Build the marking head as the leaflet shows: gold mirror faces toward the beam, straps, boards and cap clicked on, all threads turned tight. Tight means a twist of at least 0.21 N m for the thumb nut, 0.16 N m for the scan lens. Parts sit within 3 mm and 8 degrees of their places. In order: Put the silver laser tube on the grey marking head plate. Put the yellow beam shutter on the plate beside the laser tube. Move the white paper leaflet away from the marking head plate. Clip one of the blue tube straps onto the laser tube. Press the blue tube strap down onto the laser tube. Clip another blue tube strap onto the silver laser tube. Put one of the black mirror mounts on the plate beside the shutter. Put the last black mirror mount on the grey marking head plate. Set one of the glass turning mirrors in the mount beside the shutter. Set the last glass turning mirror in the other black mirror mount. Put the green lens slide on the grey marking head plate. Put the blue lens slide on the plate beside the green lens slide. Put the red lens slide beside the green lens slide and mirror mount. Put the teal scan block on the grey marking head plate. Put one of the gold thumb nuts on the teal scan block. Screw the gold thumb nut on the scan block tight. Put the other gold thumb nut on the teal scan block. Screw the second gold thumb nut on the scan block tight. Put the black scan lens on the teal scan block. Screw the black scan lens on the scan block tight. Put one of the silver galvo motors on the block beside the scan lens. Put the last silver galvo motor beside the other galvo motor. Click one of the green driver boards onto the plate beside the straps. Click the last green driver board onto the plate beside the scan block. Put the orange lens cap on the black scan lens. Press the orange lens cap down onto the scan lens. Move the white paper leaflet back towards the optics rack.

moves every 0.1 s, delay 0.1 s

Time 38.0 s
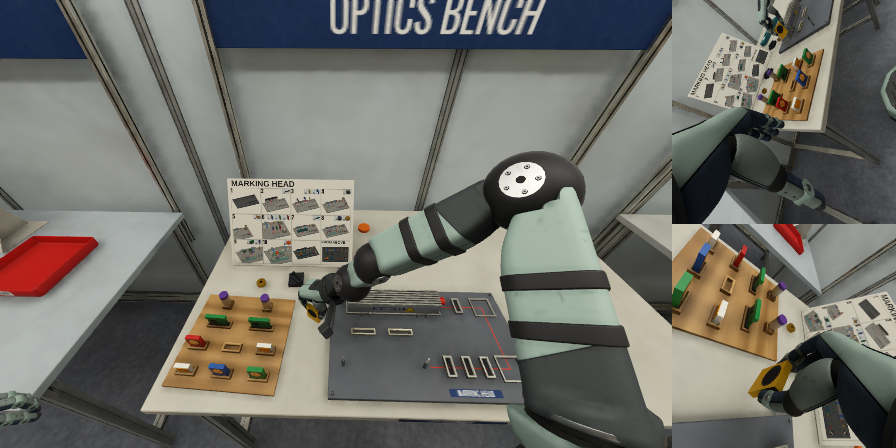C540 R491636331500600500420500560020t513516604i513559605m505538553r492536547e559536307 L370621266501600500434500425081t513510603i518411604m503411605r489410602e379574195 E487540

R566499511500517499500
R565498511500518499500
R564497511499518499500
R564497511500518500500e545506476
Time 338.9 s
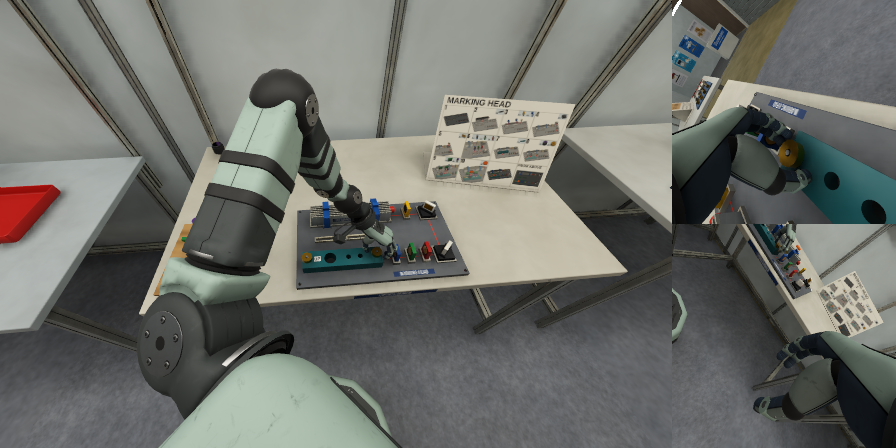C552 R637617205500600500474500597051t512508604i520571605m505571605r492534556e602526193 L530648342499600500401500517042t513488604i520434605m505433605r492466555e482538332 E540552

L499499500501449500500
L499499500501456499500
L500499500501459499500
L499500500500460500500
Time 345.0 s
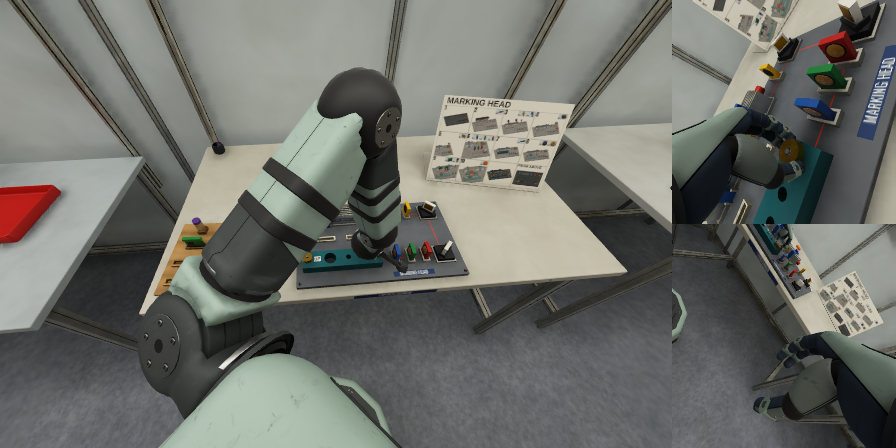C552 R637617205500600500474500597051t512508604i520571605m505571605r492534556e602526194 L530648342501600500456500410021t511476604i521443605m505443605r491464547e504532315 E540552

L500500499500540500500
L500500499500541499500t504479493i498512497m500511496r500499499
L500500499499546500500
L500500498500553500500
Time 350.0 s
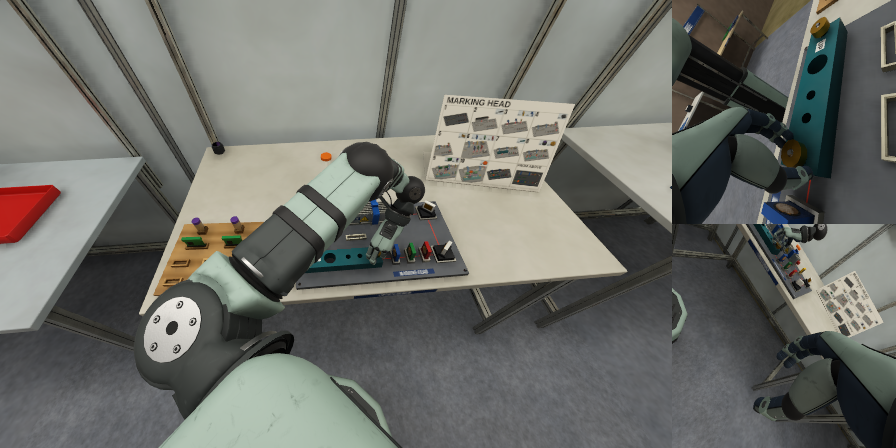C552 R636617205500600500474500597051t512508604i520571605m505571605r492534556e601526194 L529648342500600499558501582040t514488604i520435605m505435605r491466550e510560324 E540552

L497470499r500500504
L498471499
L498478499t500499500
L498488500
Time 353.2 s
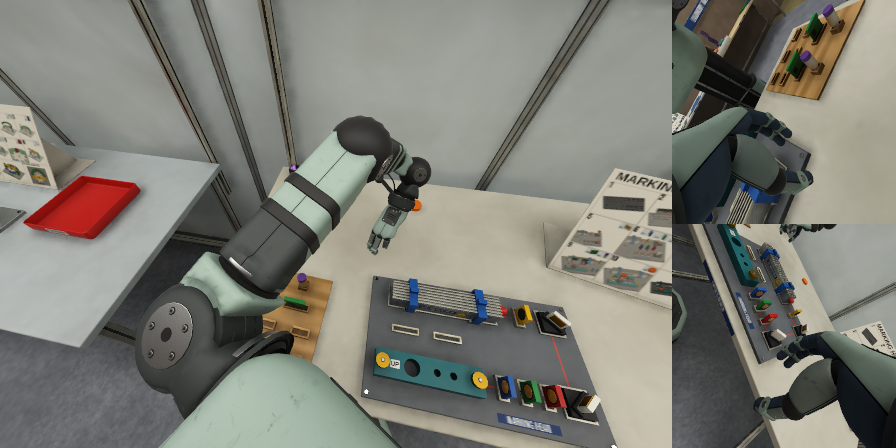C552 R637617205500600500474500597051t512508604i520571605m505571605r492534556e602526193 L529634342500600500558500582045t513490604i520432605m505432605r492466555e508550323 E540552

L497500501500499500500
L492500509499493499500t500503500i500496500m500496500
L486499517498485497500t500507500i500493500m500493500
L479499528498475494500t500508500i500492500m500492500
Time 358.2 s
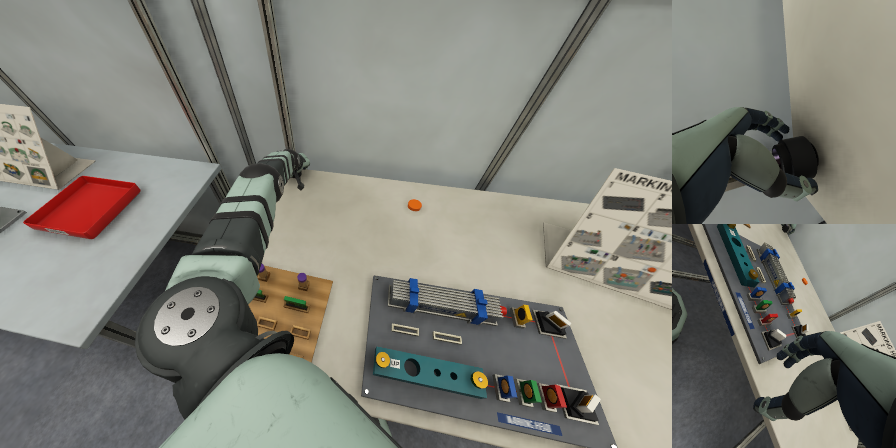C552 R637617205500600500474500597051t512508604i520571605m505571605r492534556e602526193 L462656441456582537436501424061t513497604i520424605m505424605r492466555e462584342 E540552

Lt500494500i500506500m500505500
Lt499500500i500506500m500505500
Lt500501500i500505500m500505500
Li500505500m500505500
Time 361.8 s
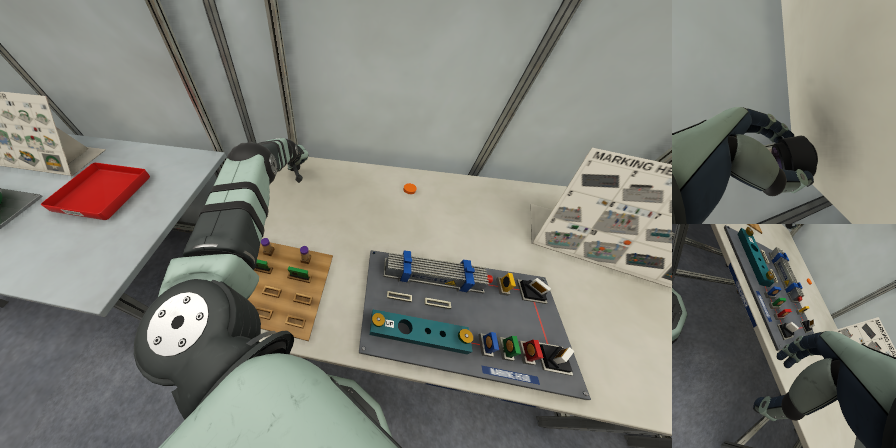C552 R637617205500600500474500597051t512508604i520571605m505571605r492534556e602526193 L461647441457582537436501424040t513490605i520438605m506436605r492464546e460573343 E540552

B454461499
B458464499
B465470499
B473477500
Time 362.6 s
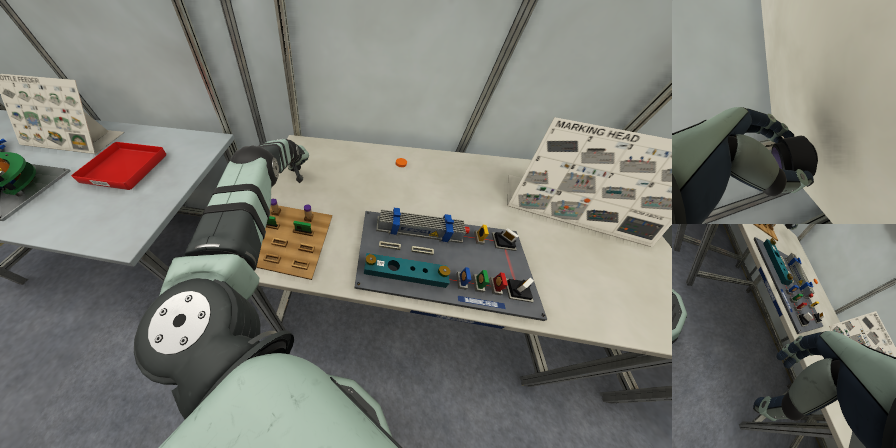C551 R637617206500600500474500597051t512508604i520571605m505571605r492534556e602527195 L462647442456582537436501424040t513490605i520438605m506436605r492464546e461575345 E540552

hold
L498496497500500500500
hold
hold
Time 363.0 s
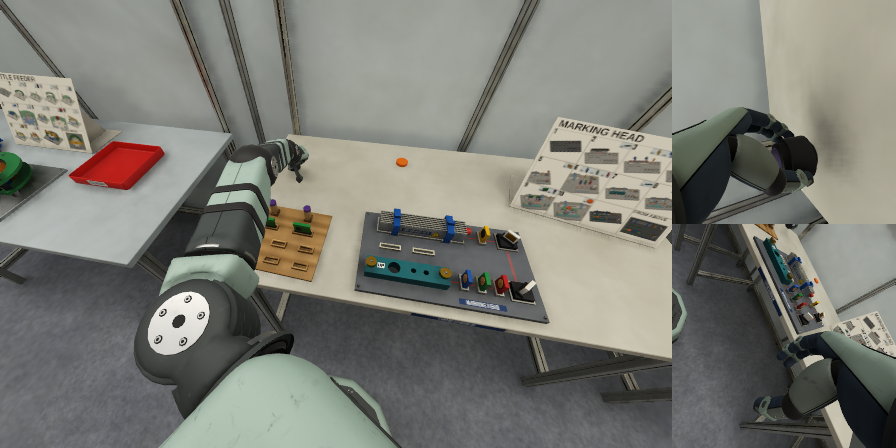C552 R637617205500600500474500597051t512508604i520571605m505571605r492534556e602526192 L461648441456582537436500424040t513490605i520438605m506436605r492464546e460574342 E540552

hold
hold
hold
hold
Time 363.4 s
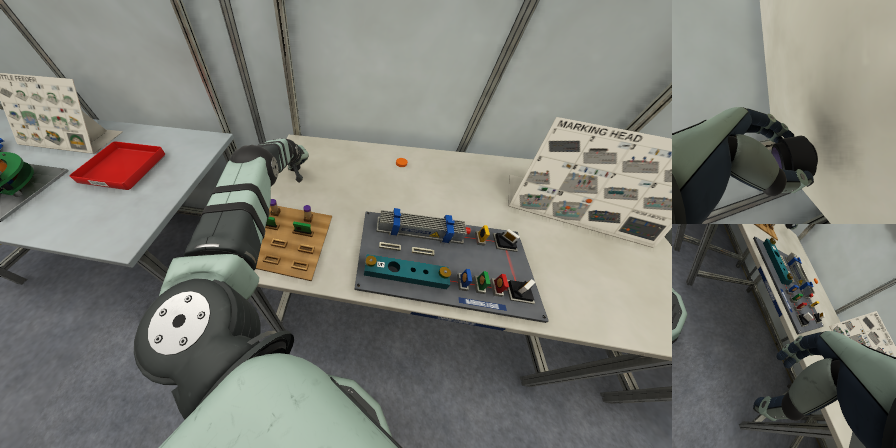C552 R637617205500600500474500597051t512508604i520571605m505571605r492534556e602526193 L461648441456582537436500424040t513490605i520438605m506436605r492464546e460574343 E540552

L502486494500498500500
L507475489500495500500
L518471478500487499500t504464489
L527476464500479500500
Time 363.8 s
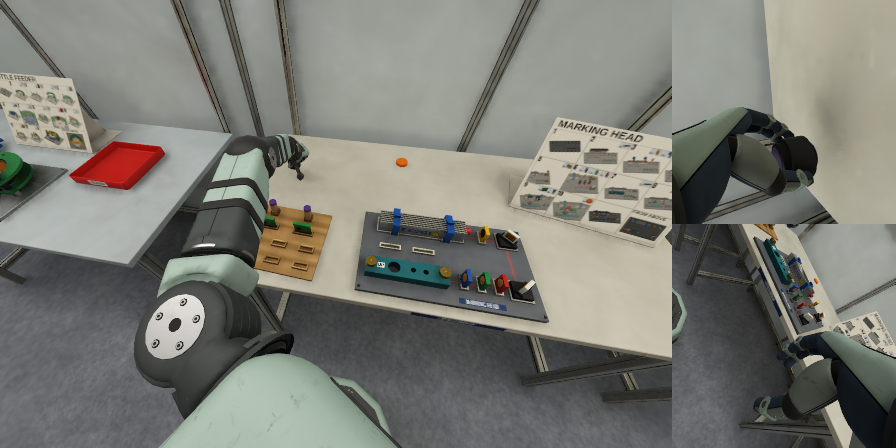C552 R637617205500600500474500597051t512508604i520571605m505571605r492534556e602526193 L463643439455582535438500422040t513490605i520438605m506436605r492464546e461567342 E540552

L535483454500475500500
L539492450499472500500
L539498448499470500500
L538501448499469500500
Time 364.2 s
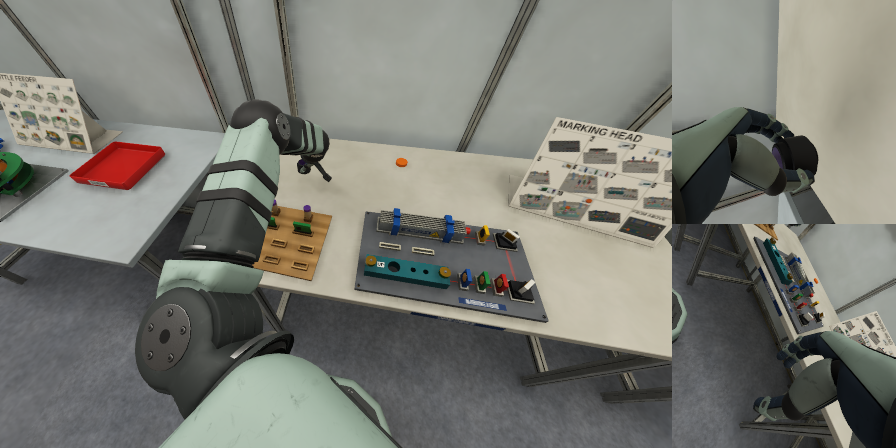C552 R637617205500600500474500597051t512508604i520571605m505571605r492534556e602526193 L476636422447583518468500405040t514490605i520438605m505437605r492464546e472552339 E540552

L539500447500469500500
L540499447500469500500
L540499445499469500500e556521478
L540499444499469499500e558521471
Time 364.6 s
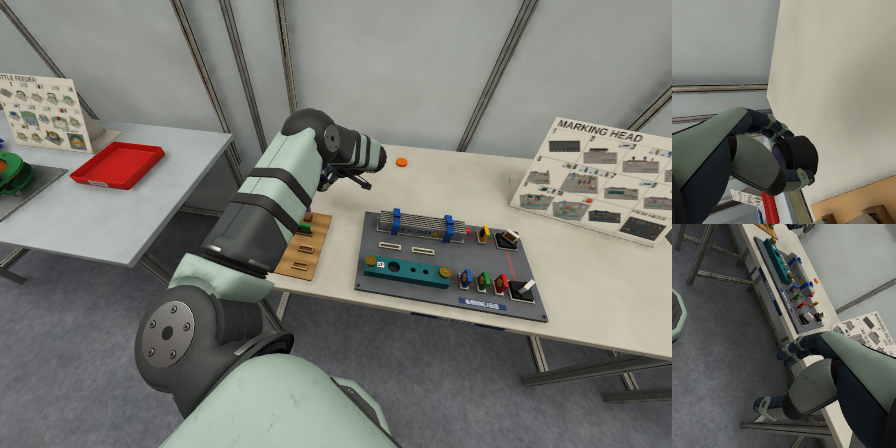C552 R637617205500600500474500597051t512508604i520571605m505571605r492534556e602526193 L492636400444583494511501401040t514490605i520438605m505437605r492464546e492554334 E540552

L538499445500468499500e556525465
L536499445500468500500e552532461
L537500446500469499500e545536460
L539500447500471498500e536531460
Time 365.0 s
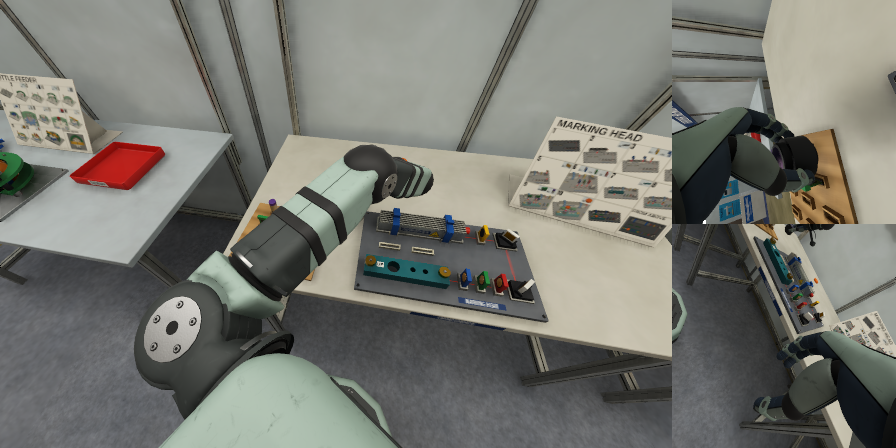C552 R636617205500600500474500597051t512508604i520571605m505571605r492534556e601526193 L508635377453583471553500416040t514490605i520438605m505437605r492464546e514563321 E540552

L537501448500472499500e529525464
L533501451499472500500e519518472
L526501460499477500500t501464489m499519494e510496482
L519501470500483500500e504482490
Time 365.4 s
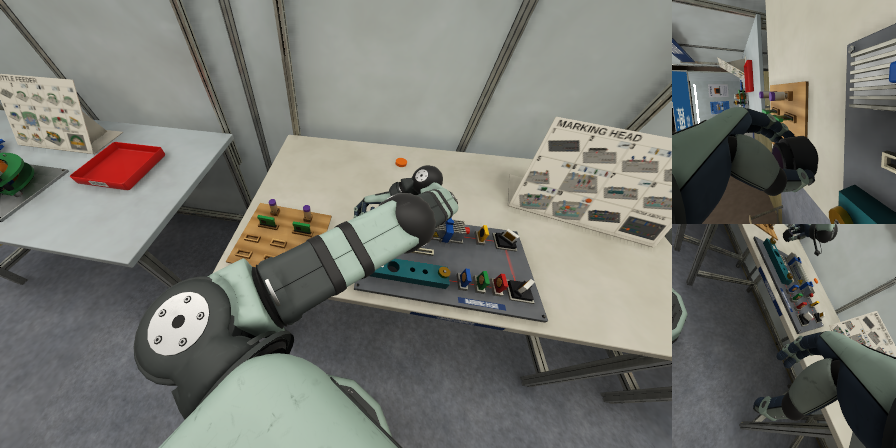C551 R636617205500600500474500597051t512508604i520571605m505571605r492534556e601526194 L524636356470584455583500444040t514490605i520439605m505437605r492464546e526572307 E540552

L516501475500486499500e501483496
L516503475499486499500e501494499
L520505471500483499500e499503500
L520509470500483500500e499507501
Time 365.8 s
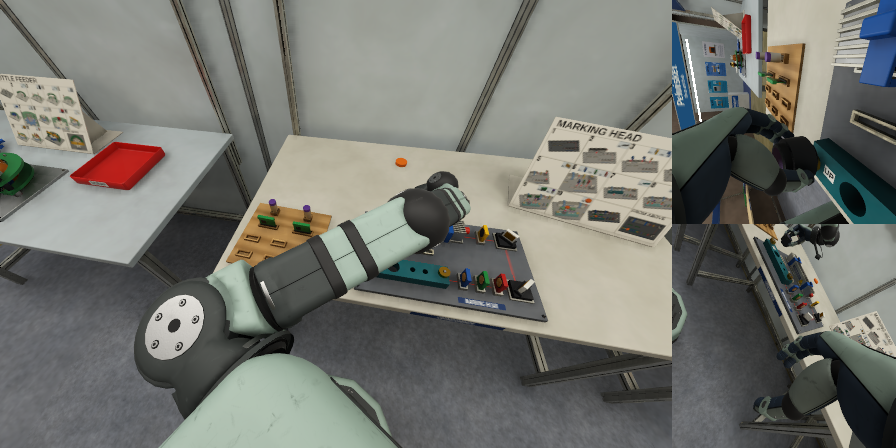C551 R636617205500600500474500597051t512508604i520571605m505571605r492534556e601526194 L533636345481584449593500464040t514490605i520439605m505437606r492464546e527565304 E540552

L514512478500488500500e499506503
L505511488500493500500
L500506495500497499500
hold
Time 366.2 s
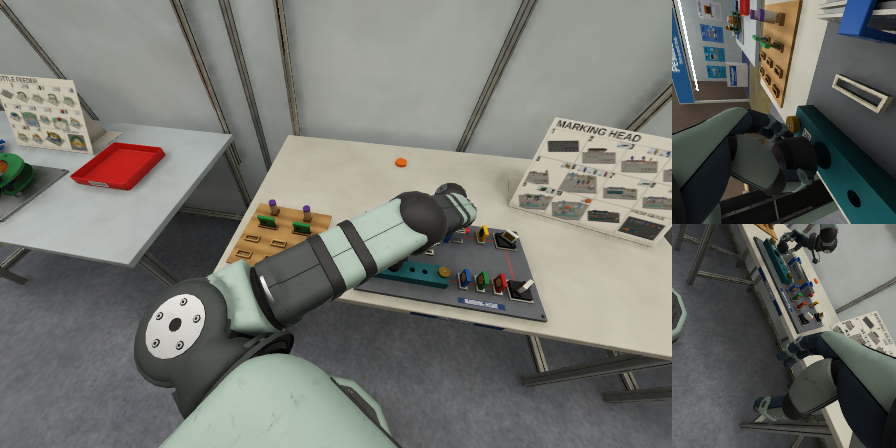C551 R636617205500600500474500597051t512508604i520571605m505571605r492534556e601526194 L540642336490584447598501482040t514490605i520439605m505437606r492464546e527567305 E540552

hold
hold
Lt500464489i498518495
hold
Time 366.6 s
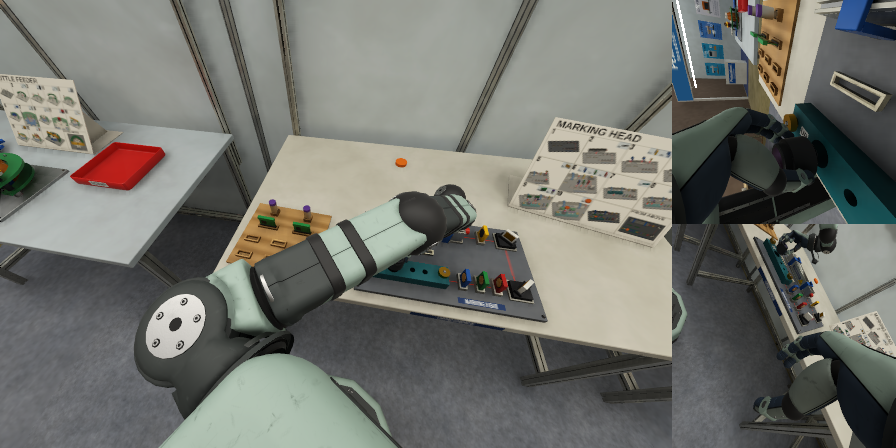C551 R636617205500600500474500597051t512508604i520571605m505571605r492534556e601526194 L540642335491584447598500483040t514490605i520439605m505437606r492464546e527567305 E540552

L498500500
hold
hold
L498499500
hold
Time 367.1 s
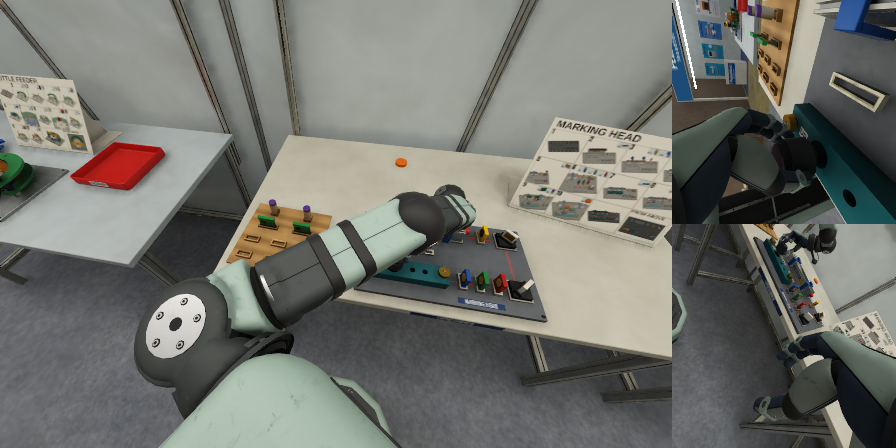C552 R636617205500600500474500597051t512508604i520571605m505571605r492534556e601526194 L540642335491584447598500482040t512490604i520439605m505436606r492464546e527568305 E540552

hold
L498499499502500500500
L499499498504500501500
L499502498
L499506498t504464489e500504501
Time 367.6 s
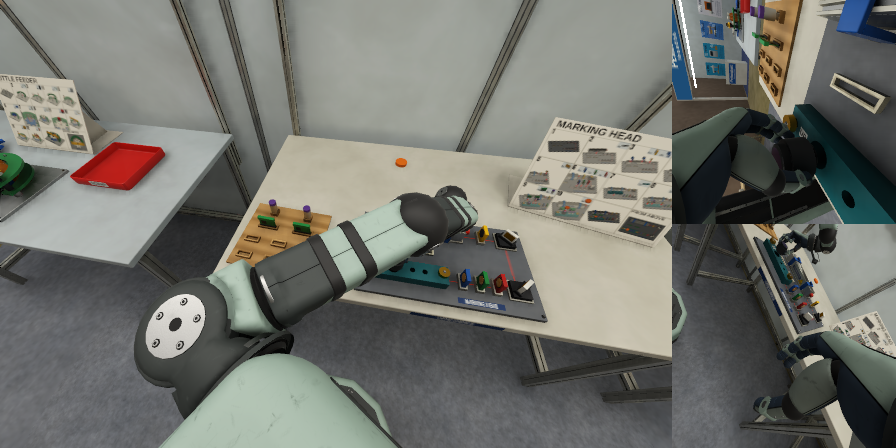C552 R636617205500600500474500597051t512508604i520571605m505571605r492534556e601526194 L540642335490586450598501482040t511490604i520439605m505436606r492464546e527567304 E540552

L499509499e499506503
L499509500
L498506500
hold
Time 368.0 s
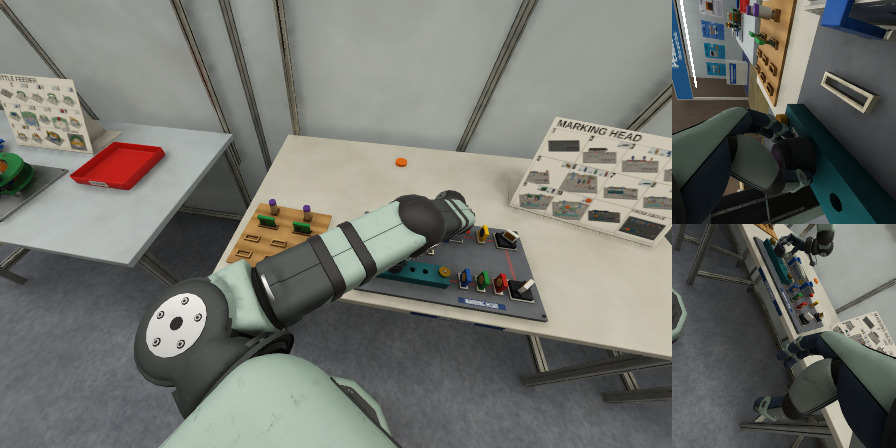C552 R636617205500600500474500597051t512508604i520571605m505571605r492534556e601526194 L540646335490586450598502483039t512489604i521439605m505436606r492464546e527569304 E540552

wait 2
Lt503469492i498515496m500518494
Lt501487498i499506499m500508498
L498500500t500501500i500499500m500500501
Lm500499500
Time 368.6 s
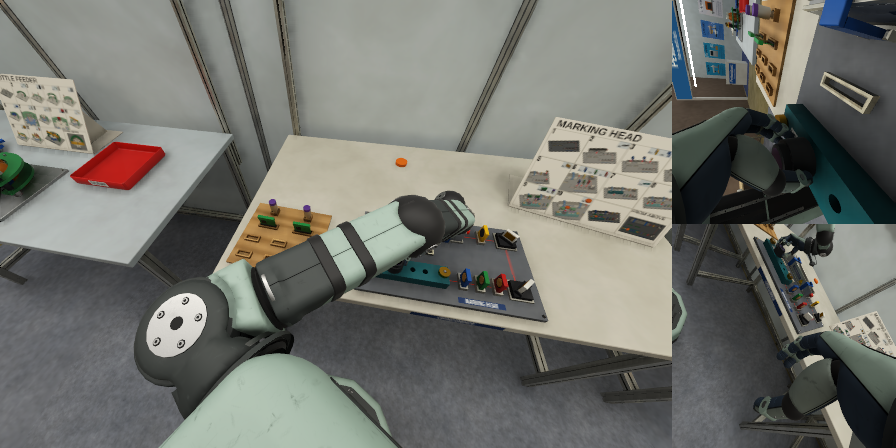C551 R636617205500600500474500597051t512508604i520571605m505571605r492534556e601526194 L541646335490586450598501483041t512490604i521438605m505435606r492464546e527569305 E540552

hold
L498499499501498500500t501500500i500499500m500499499
L497499499504490500500t500501500i500498500m500498500
L497498498508479500500t500504500i500494500m500495500r500501502e492491512
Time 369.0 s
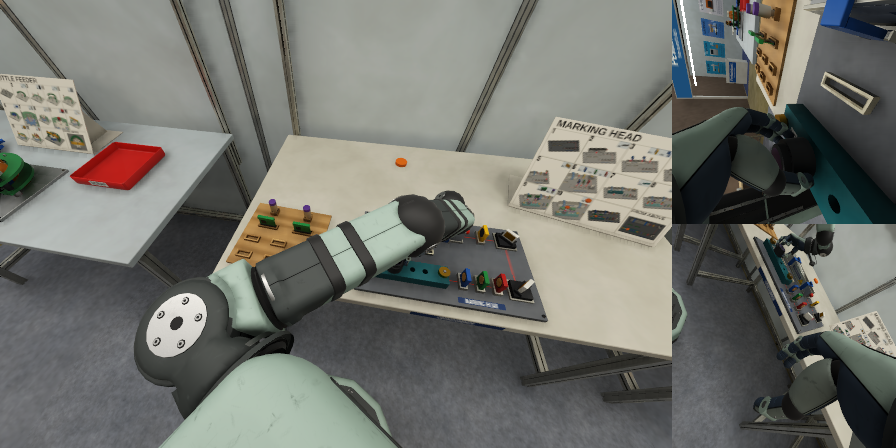C551 R636617205500600500474500597051t512508604i520571605m505571605r492534556e601526194 L540646335491587451599502485045t512492604i521436605m504433606r492464546e527569305 E540552

L496498496512465500500t500505500i499491500m500493499r500501504
L495497495516455502500t500506500i499490500m501492499r500500505
L496497495517451505500t501503500r500501505
L498498495516450508500r500501504
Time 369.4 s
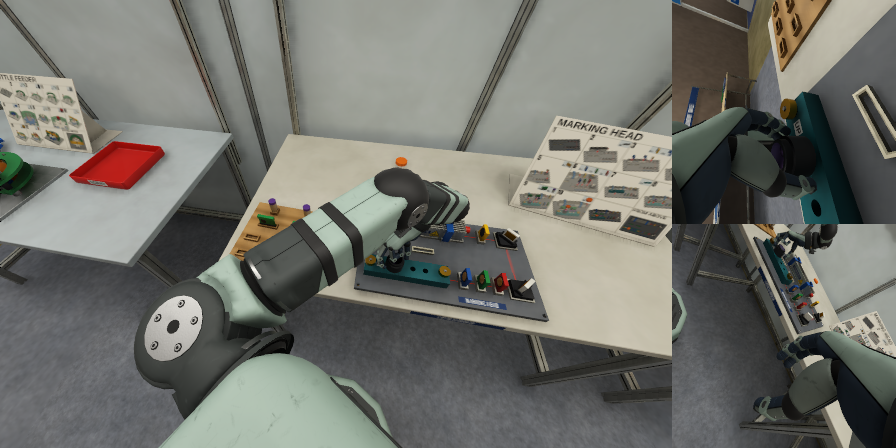C551 R636616205500600500474500597051t512508604i520571605m505571605r492534556e601526194 L540645334511595470592501539059t512497604i520426605m505425605r492465551e522563313 E540552

L499498495513450512500r500501504e477502526
L499498495511452514500t500499500e472499528
L499498496508461512500e474499524
L498498496505471509500m500501500e481504517
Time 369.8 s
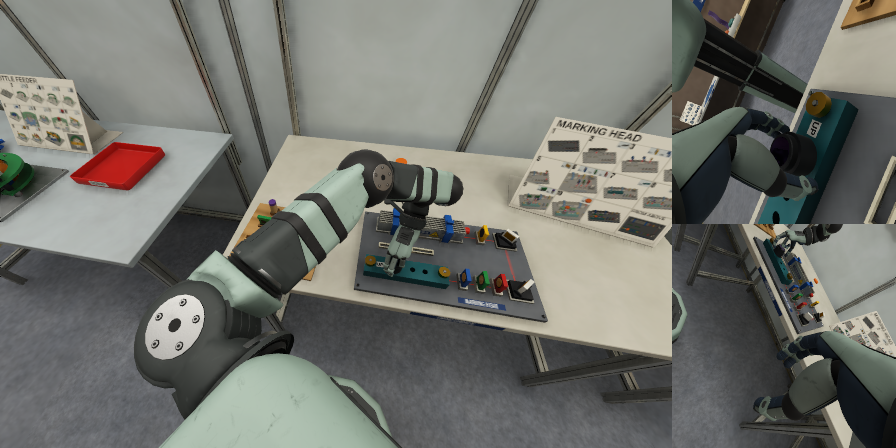C552 R636617205500600500474500597051t512508604i520571605m505571605r492534556e601526194 L540645334506600496545500589061t513498604i520425605m505424605r492466555e511564324 E540552

L499498497502484505500e491501508
hold
L499499499500499500500
hold
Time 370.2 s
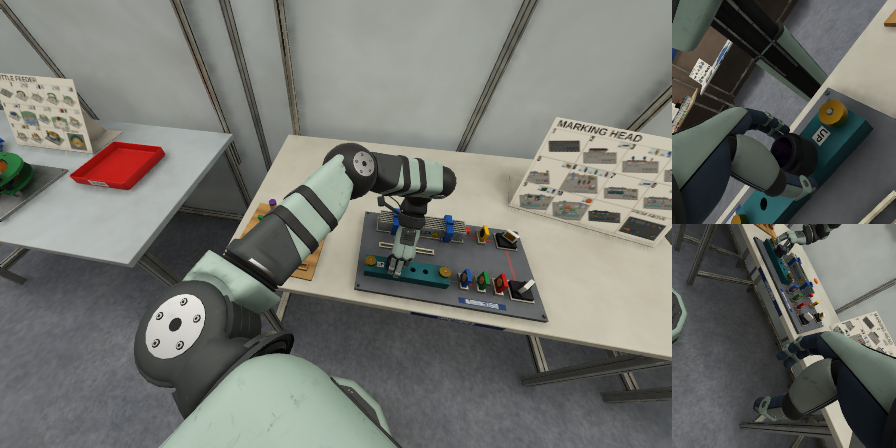C552 R637617205500600500474500597051t512508604i520571605m505571605r492534556e602526193 L540645333500600500526500597060t513497604i520425605m505425605r492466555e505564329 E540552

hold
hold
hold
Lt500496500i500503500m500504500
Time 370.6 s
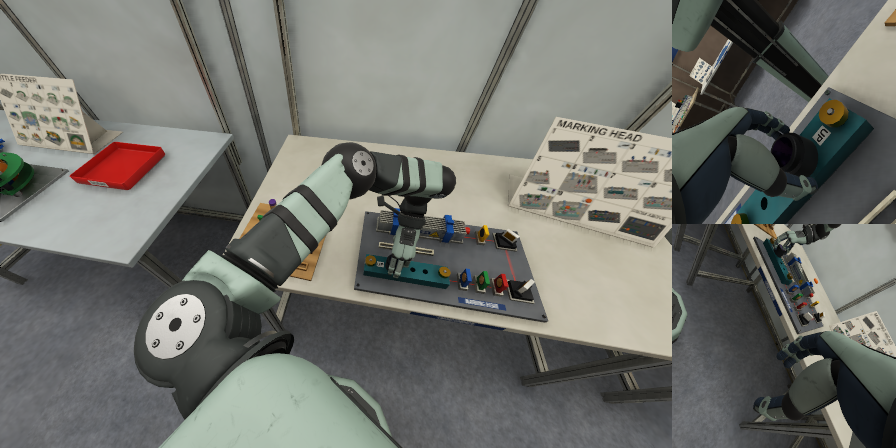C552 R636617205500600500474500597051t512508604i520571605m505571605r492534556e601526194 L540645333500600500526500597060t513497604i520425605m505425605r492466555e505564329 E540552

Lt500495500i500505500m500505500
Lt500495500i500505500m500505500
Lt500495500i500505500m500505500
Lt500495500i500505500m500505500
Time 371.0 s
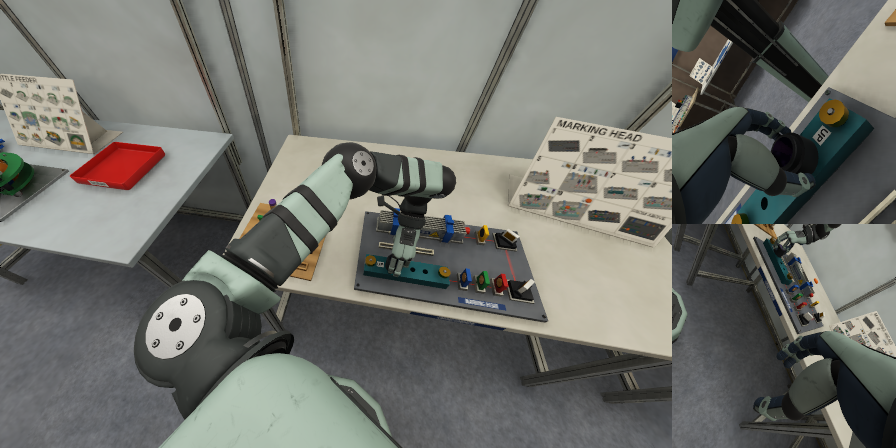C552 R636617205500600500474500597051t512508604i520571605m505571605r492534556e601526194 L540645333500600500526500597050t513492604i520429605m505430605r492466555e505564329 E540552

Lt500495500i500505500m500502500
Lt500496500i500502500m500499500
Lm500502500
Lt500489499i500506500m500507499r500500498
Lt501481496i499510498m500512497
L498500499t501478495i499512498m500512497r500500497
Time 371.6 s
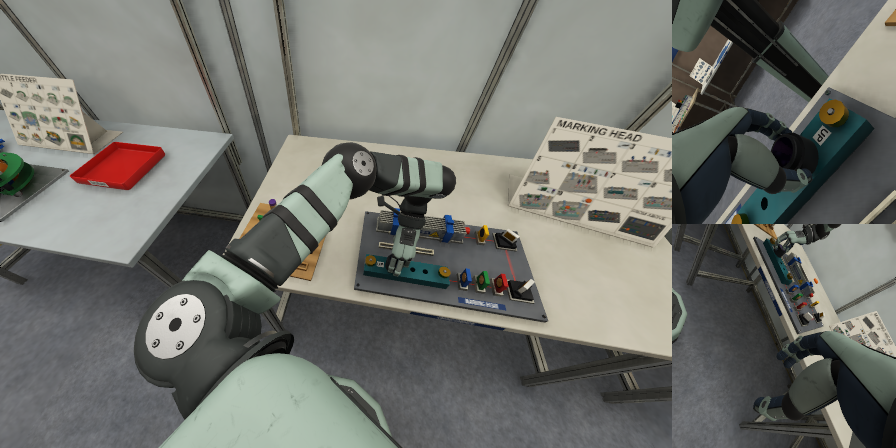C552 R636617205500600500474500597051t512508604i520571605m505571605r492534556e601526194 L540645333500600500526500597042t513487605i520433606m505432605r492466554e505564329 E540552

L499501498t502477495i499513498m500514497
L499501497500506500500r500500498
L499501497500517500500r500500498
L499502498500532500500m499512497r500500498
L499502499500546500500
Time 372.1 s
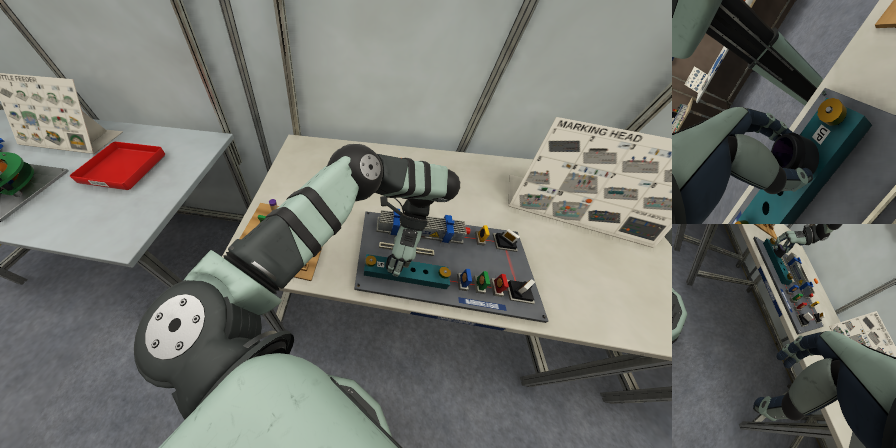C552 R637617205500600500474500597051t512508604i520571605m505571605r492534556e602526193 L541645333500600500536500593041t514488605i520435605m506434605r492466551e509563326 E540552

L499501499500554500500m500511497r500500498
L498501499500557500500
L498502499500558500500t498476494r500499498
L498502499500558500500
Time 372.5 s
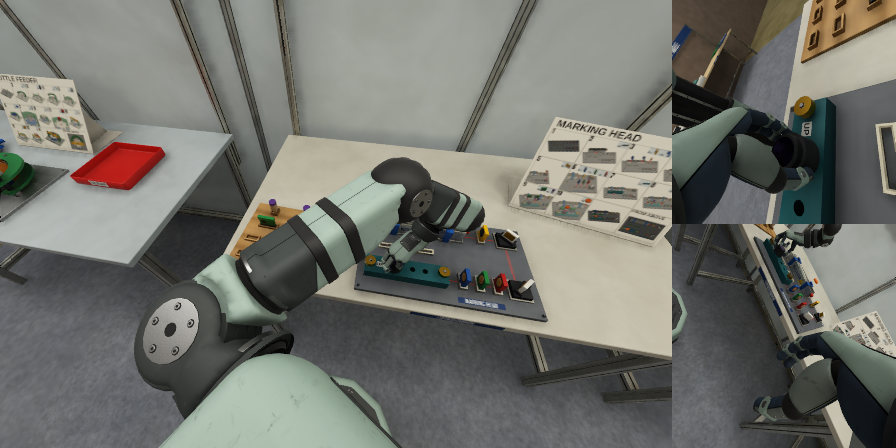C551 R636617205500600500474500597051t512508604i520571605m505571605r492534556e601526194 L541645333500600500589500546041t515488605i520434605m505434605r492466549e522557310 E540552

L498502498499558500500
L498502498499557500500e500481486
L497502499500557500500r500499499e492484503
L497502499500558500500e486487516
